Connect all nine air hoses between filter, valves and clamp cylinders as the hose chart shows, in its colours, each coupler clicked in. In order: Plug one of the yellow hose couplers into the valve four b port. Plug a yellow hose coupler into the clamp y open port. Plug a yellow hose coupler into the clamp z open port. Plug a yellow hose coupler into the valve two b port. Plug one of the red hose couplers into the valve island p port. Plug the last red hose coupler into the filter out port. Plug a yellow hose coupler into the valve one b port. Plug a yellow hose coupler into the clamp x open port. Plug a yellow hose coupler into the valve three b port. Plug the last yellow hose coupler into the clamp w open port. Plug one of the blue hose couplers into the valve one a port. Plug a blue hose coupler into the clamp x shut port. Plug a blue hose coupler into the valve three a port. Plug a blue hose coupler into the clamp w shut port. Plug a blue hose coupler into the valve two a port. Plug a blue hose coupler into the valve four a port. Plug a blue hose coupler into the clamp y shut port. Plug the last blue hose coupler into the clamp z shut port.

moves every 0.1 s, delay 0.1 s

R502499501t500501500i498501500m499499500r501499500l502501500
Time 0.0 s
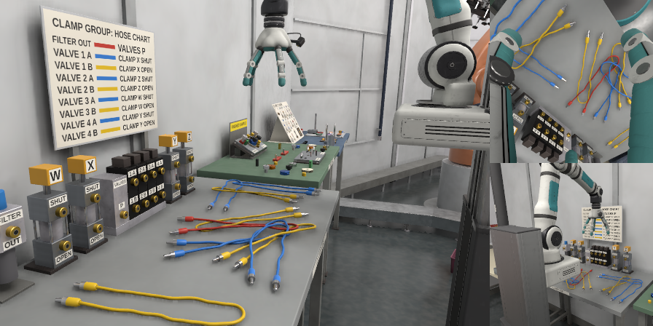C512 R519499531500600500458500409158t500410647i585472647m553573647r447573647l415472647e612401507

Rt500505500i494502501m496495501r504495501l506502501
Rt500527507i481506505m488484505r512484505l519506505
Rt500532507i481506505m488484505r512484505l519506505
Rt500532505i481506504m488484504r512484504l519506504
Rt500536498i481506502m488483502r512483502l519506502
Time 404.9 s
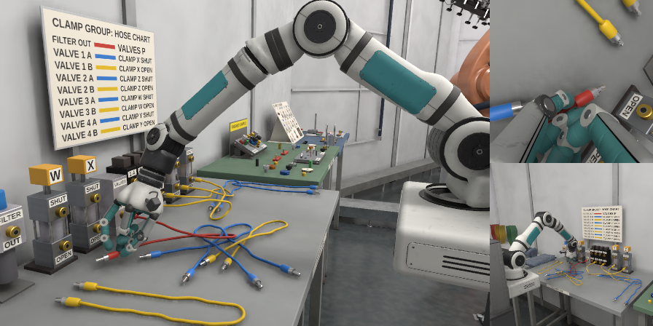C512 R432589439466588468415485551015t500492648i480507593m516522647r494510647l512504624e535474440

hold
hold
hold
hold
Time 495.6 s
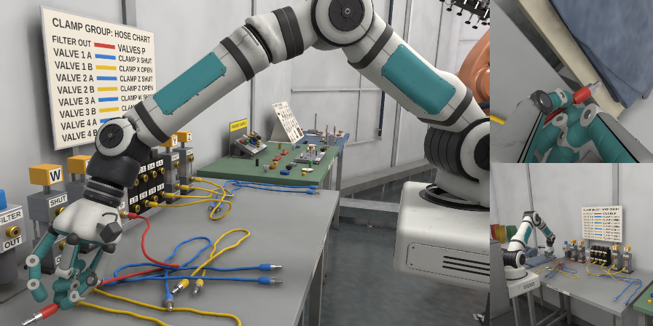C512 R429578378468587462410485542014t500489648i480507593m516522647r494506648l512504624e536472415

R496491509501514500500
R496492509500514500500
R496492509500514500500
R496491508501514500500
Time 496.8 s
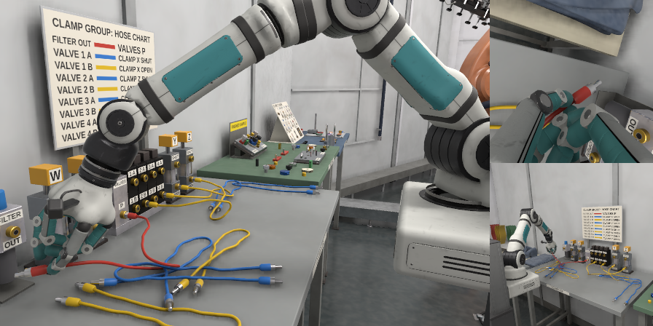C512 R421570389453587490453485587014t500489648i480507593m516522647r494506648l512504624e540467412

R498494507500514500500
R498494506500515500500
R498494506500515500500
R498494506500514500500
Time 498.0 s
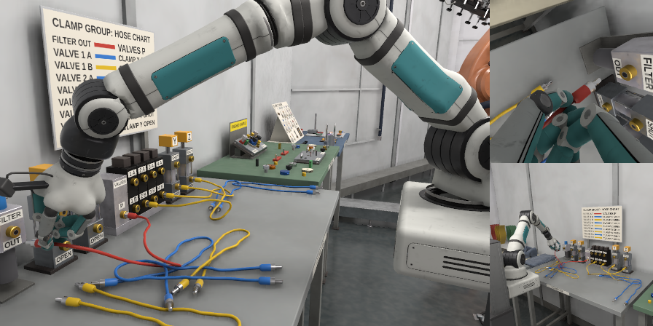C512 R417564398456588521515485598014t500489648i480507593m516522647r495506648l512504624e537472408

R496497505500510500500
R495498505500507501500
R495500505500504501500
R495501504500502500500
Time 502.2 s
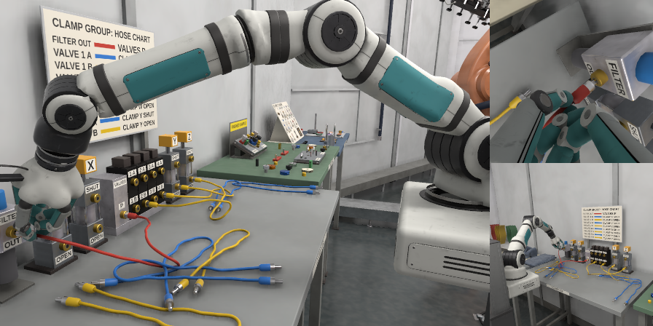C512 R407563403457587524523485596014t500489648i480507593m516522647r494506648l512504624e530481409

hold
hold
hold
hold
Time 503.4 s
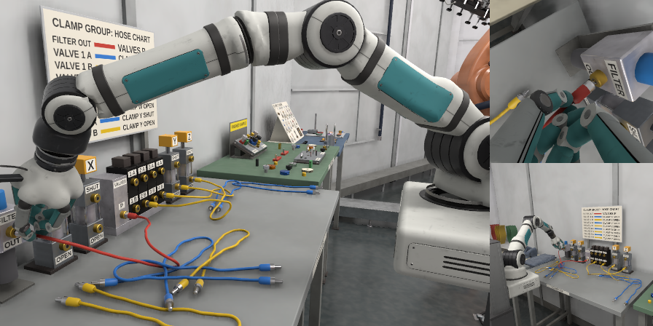C512 R407563403457587524523485596014t500489648i480507593m516522647r494506648l512504624e530481409

hold
hold
hold
hold
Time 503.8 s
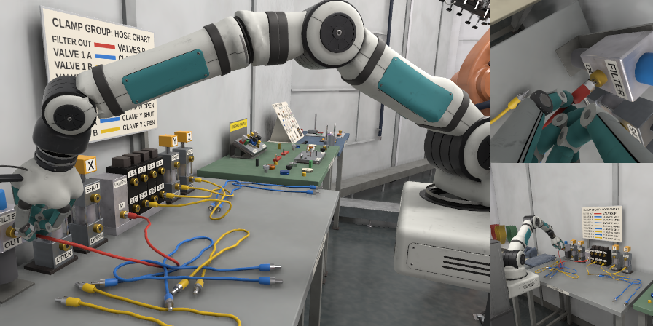C512 R407563403457587524523485596014t500489648i480507593m516522647r494506648l512504624e530481409

hold
hold
hold
hold
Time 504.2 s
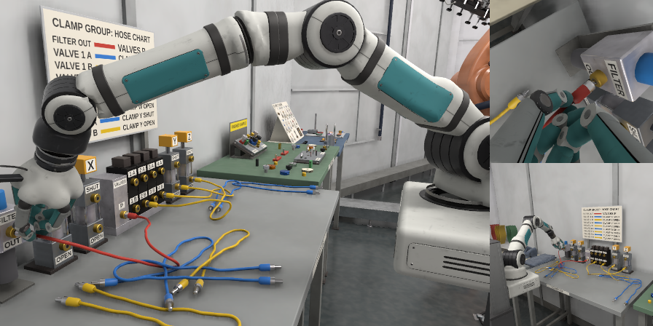C512 R407563403457587524523485596014t500489648i480507593m516522647r494506648l512504624e530481409

hold
hold
Rt500497499r497504500
Rr496507501
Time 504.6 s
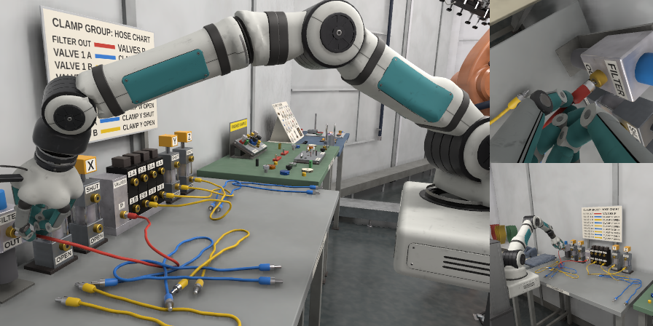C512 R407563403457587524523485596015t500489648i480507593m516522647r494506648l512504624e530481409

R500498501t500499498r496507501
Rt500501498r499503499
Rt500502498r500500498
Rr501499498
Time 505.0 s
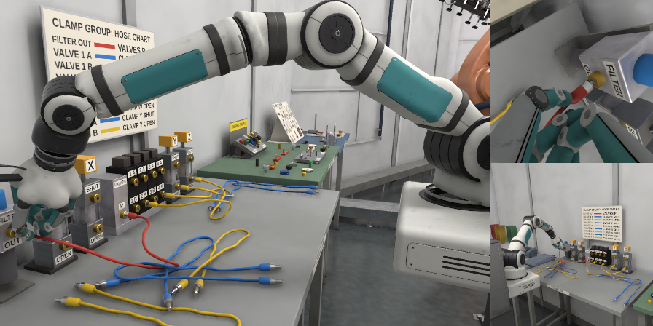C512 R407563404457587524523485596020t500488645i480507593m516522647r491512648l512504624e530481409

hold
Rt500499501
Rt500498501
Rt500499501
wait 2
R502500501500497500500
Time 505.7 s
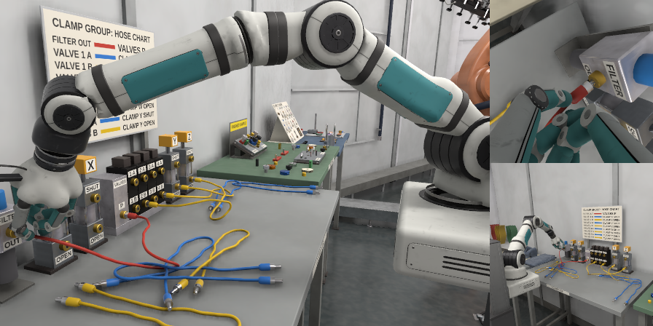C512 R407563403457587524523485596019t500487646i480507593m516522647r492511647l512504624e530481409

R502501501500494500500
R503502501500492500500
R503502501500490500500
R503502501500491500500
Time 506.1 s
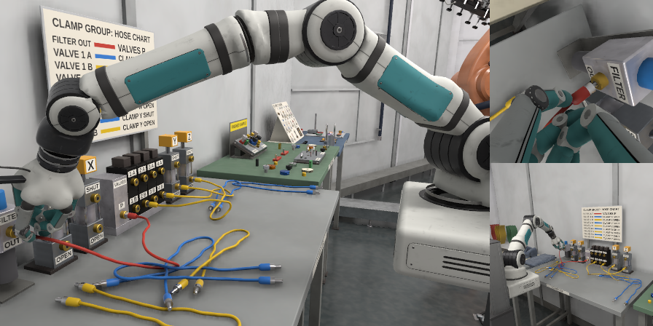C512 R407564404456587521515485598019t500488646i480507593m516522647r492511647l512504624e531480410

R503501501500493500500
hold
hold
Rt500506500r505494499
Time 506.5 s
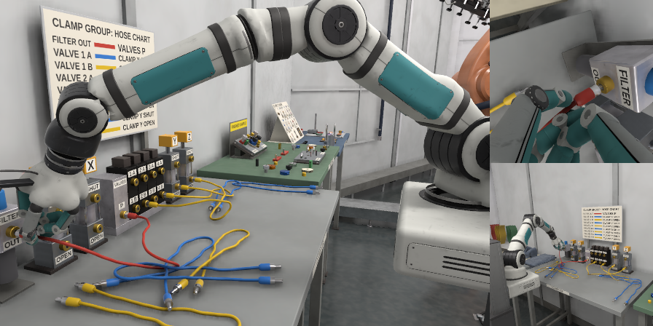C512 R408565404454587516505484599019t500488646i480507593m516522647r492511647l512504624e532478411

hold
hold
R501498501500499500500t500503499
hold
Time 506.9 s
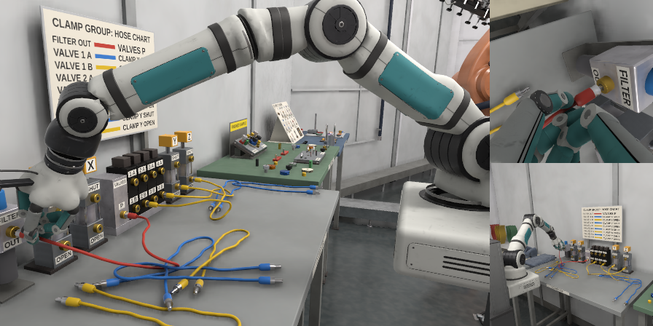C512 R408565403454587516505484599016t500490647i480507593m516522647r493509648l512504624e532478411

R501499501
Rt500504498
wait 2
R500499501
R499499501
R499499502
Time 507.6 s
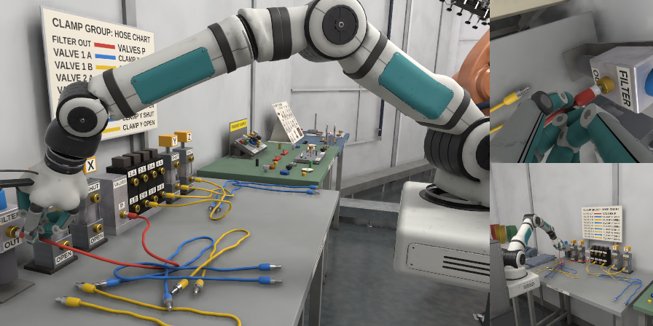C512 R407565403454587516504484599015t500491647i480507593m516522647r493509648l512504624e532478411

R498498502
R497498502
R497498502
R496498502
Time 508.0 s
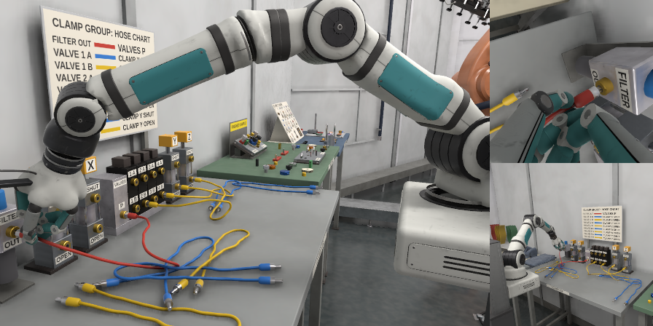C512 R407565404454588516504484599015t500491647i480507593m516522647r493509648l512504624e531479411

R496498503
R495498503t500508494
R495497503
R495498503t500509494
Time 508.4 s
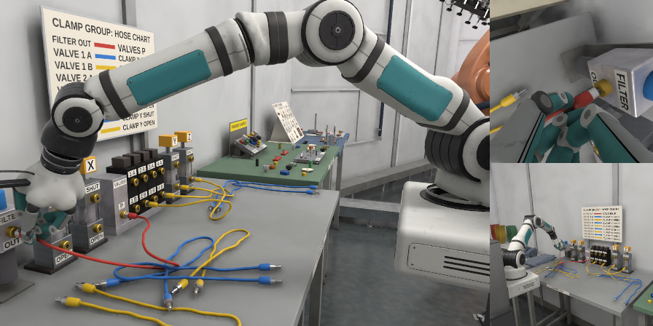C512 R406565404455588516504484599016t500491647i480507593m516522647r492509648l512504624e530480411

R495498504t500512492
R494497504t500514490
R493497504t500516489
R494497505t500517489
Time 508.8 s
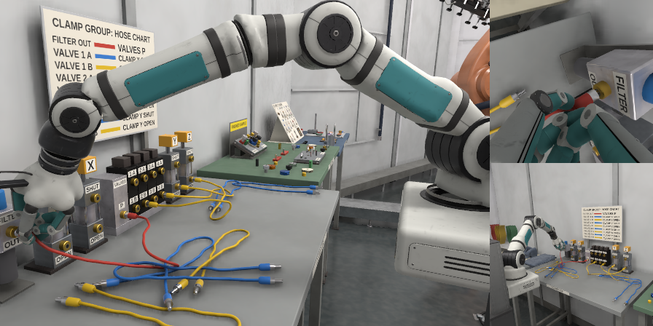C512 R405566404455588515504485599014t500493644i480507593m516522647r493509648l512504624e529482411

R495496506t500516489r507492494
Rt500514490m500498500r510490491
Rt500513491m501496500r512488490
Rt500511492m501495500r513488489
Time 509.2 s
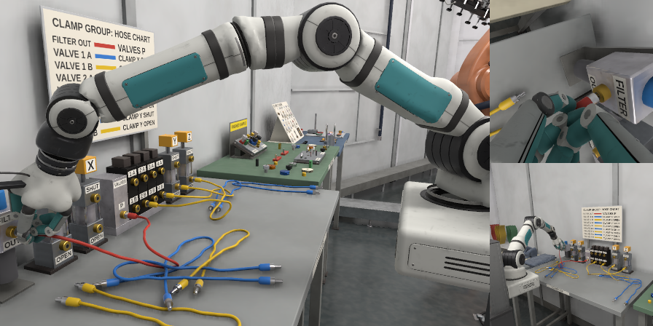C512 R405566403455588515504485599013t500495643i480507593m515523647r493508648l512504624e529482411

R495495507m501494500r513488489
Rt500510492m501494499r514489489
R496495506
R498495505
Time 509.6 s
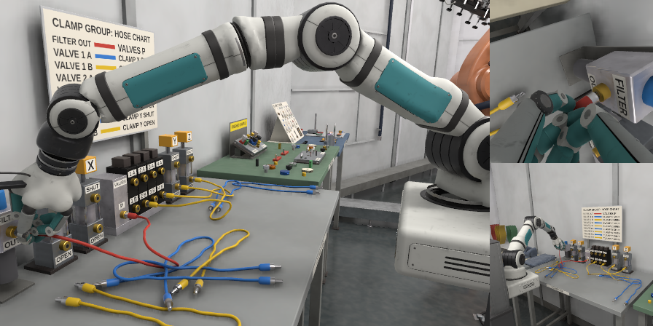C512 R405566404455588516504485599012t500494643i480507593m516521647r493507647l512504624e529482411

R499495504
R500495503
R502495503
R503495503
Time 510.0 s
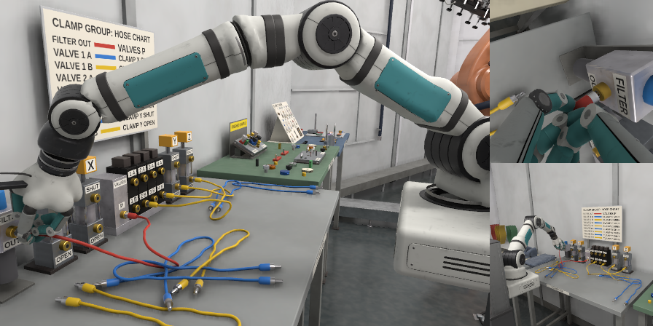C512 R405566404454588516504485599012t500493643i480507593m516520647r494507647l512504624e530481411

R504495502
R505495502t500506498m498502499r503496498
Rt500511495m495503498r503495497
Rt500516489m494504498r503494496
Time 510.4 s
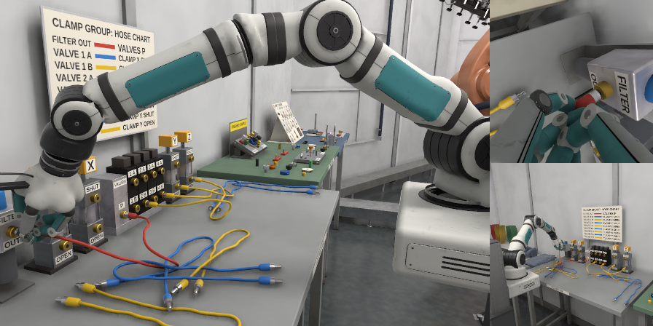C512 R406566404454587516504485599011t500494643i480507593m518520647r496507646l513504624e531480411

Rt500514490m498501499r504492494
Rt500511492m502499501r505490493
Rt500509493r506488491
hold
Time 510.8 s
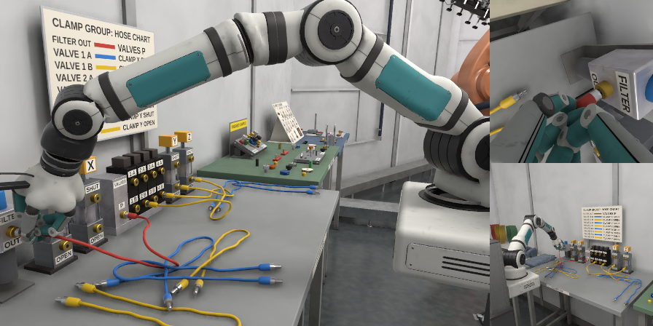C512 R406566404454587516504485599010t500495643i480507593m514523646r496507646l512504624e531479411

hold
hold
hold
hold
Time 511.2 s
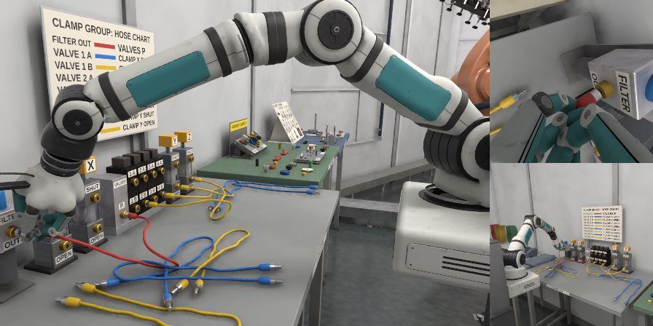C512 R406566404454587516504485599010t500495643i480507593m515522647r496506646l512504624e531479411

hold
hold
hold
hold
hold
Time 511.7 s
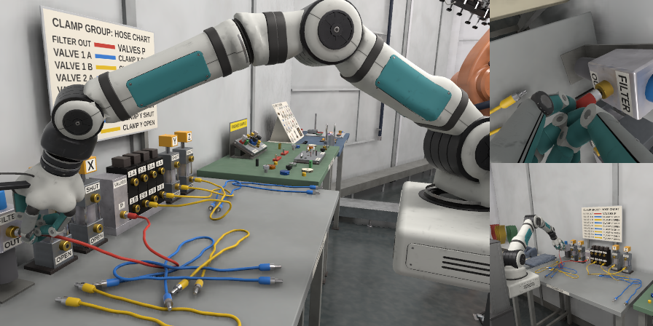C512 R406566404454587516504485599010t500495643i480507593m515522647r496506646l512504624e531479411

hold
hold
hold
hold
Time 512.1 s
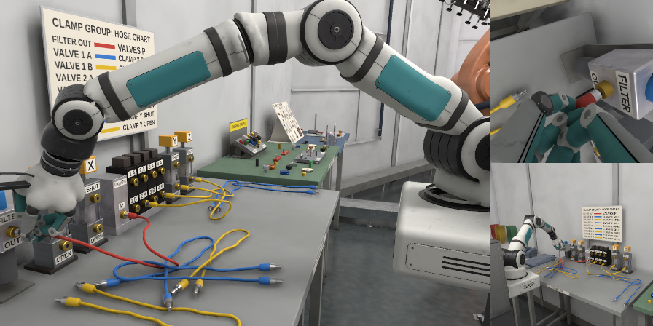C512 R406566404454588516504485599010t500495643i480507593m515522647r496506645l512504624e531479411

hold
hold
hold
hold
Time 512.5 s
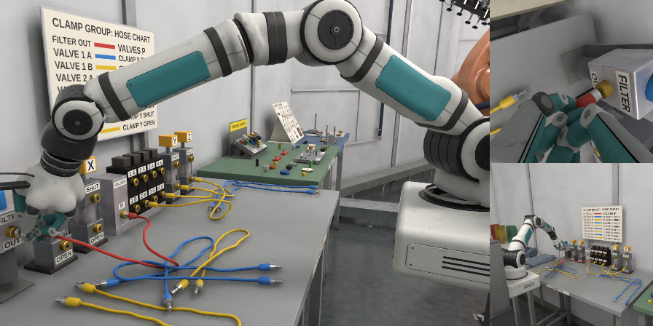C512 R406566404454588516504485599010t500495643i480507593m515522647r496506645l512504624e531479411

hold
hold
hold
hold
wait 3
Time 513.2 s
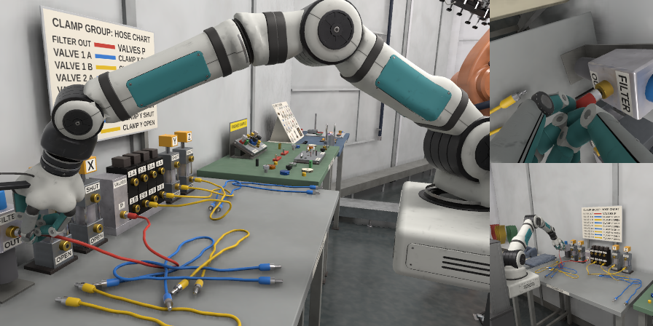C512 R406566404454588516504485599010t500495643i480507593m515522647r496506645l512504624e531479411

Rt500491501r495507501
Rt500485503
Rt500485503r495507501
Rt500494500r495506501
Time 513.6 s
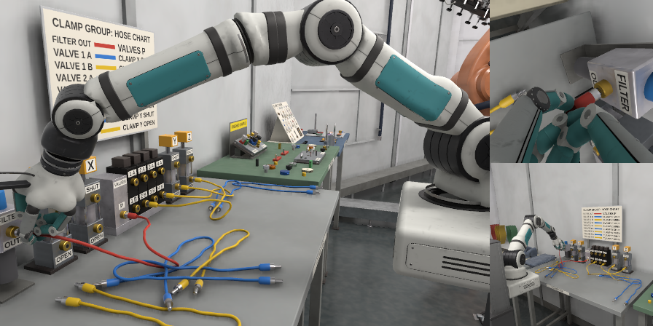C512 R406565404454587516504485599020t500485645i480507593m515522647r493511646l512504624e531479411

Rt500504498r498502500
Rt500508498
Rr501499500
Rt500503501
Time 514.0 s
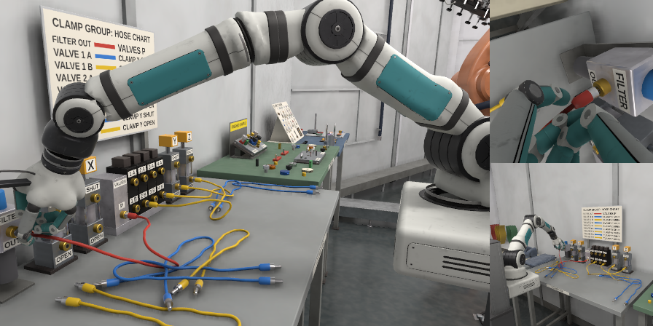C512 R406565404454587516504484599022t500487644i480507593m515522647r490514646l512504624e531479411

Rt500500502
Rt500498503
hold
hold
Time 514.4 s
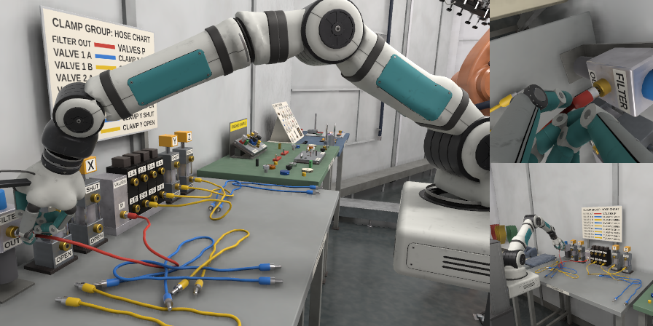C512 R406565404454587516504484599021t500487646i480507593m515522647r491513646l512504624e531479411

hold
R503498500t500501499
R503497500t500500499
R503495500499501500500
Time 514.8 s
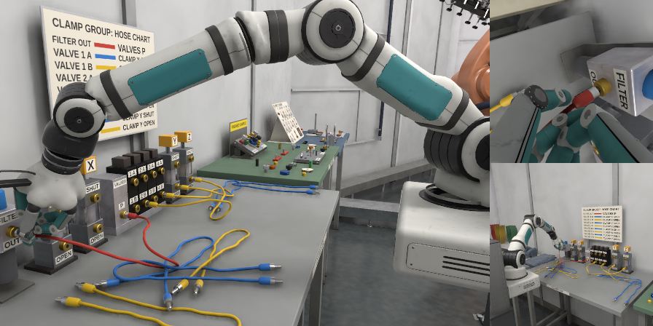C512 R406565404454587516504484599021t500487646i480507593m515522647r491513646l512504624e531479411

R503496500t500499501
hold
hold
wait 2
Rt500506499r505493499
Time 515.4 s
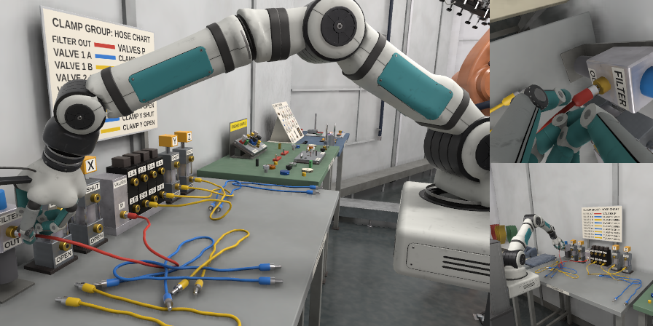C512 R407564404454588515505485599022t500485647i480507593m515522647r491513646l512504624e532478411

hold
Rr505493499
Rt500503500
hold
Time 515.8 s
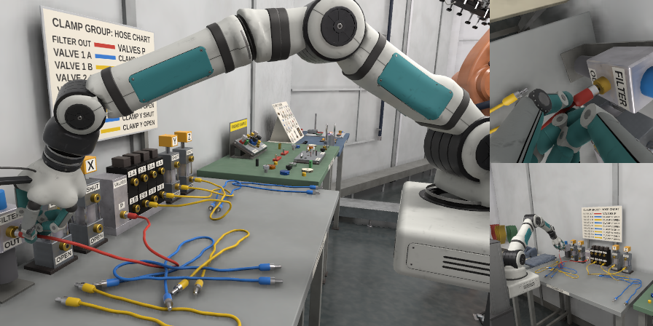C512 R407564404454588515505485599016t500489648i480507593m515522647r494508647l512504624e532478411

R501498500
Rt500504498
Rt500505497
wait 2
R500498501
R499498502
R499498502
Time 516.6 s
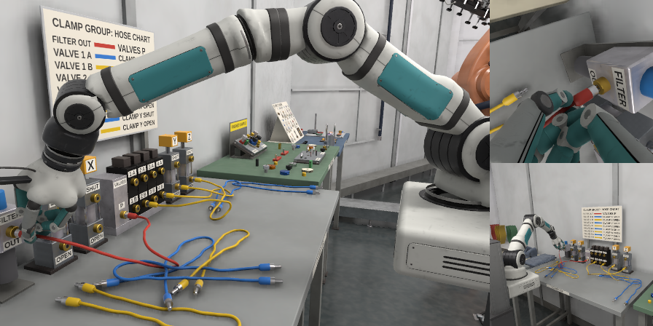C512 R407564404454588515505485599015t500489648i480507593m515522647r494507647l512504624e531479411

R498498502
R497498502
R496497502
R496497503t500508494
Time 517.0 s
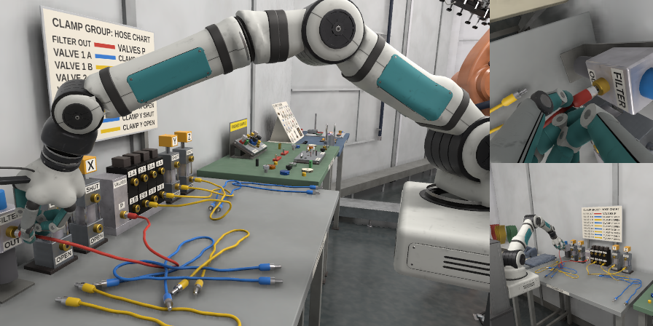C512 R406564404455588515505485599015t500489648i480507593m515522647r493507647l512504624e531480411

R496498503t500509494
Rt500511493
Rt500514491r508497497
Rt500517489r512495495
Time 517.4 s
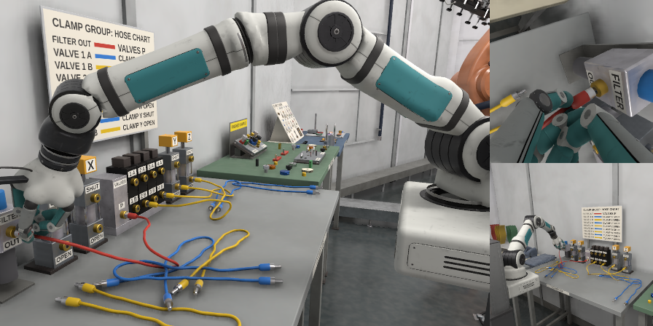C512 R405564404455588515505485599015t500490647i480507593m515522647r492507647l512504624e530480411

Rt500519488r514494494
R497497503t500521487r516495494
R496497503t500520488r518496493
R495497503t500518489r519496492
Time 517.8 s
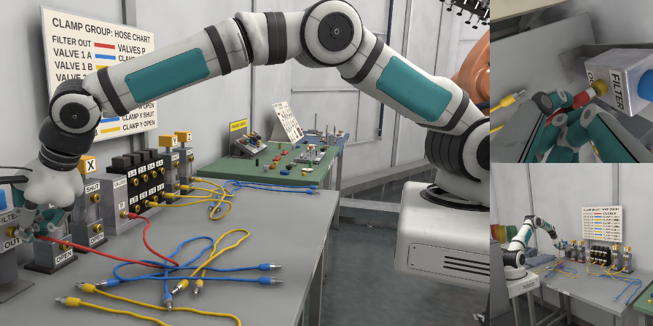C512 R405564404455588515505485599015t500490648i480507593m515522647r493507647l512504624e530480411

R494497504
R493497505
R493498505t500502497r505497497
R494497505t500499499r507494495
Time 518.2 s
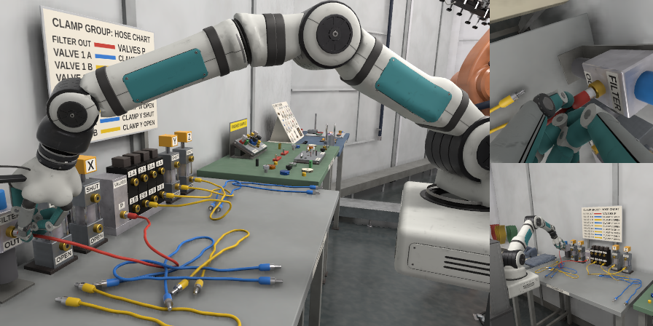C512 R404564404455588515505485599014t500491648i480507593m515522647r493508647l512504624e529482412

R493496505t500497499r510493493
R493497504t500501498r514492491
Rt500507496r518493490
Rt500515492r519494490
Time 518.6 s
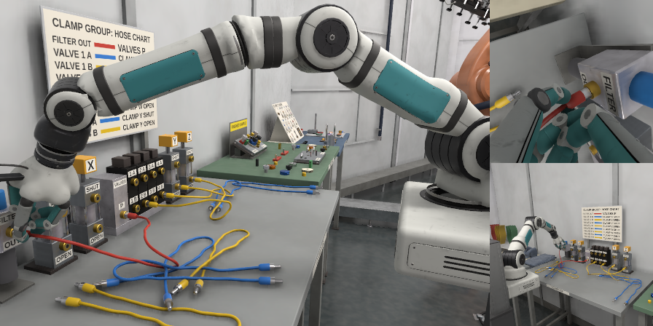C512 R403564405455588515505485599018t500484648i480507593m515522647r492505646l512504624e529483412

hold
hold
R497497502t500514492r505499499
R499497502t500520488r508498498
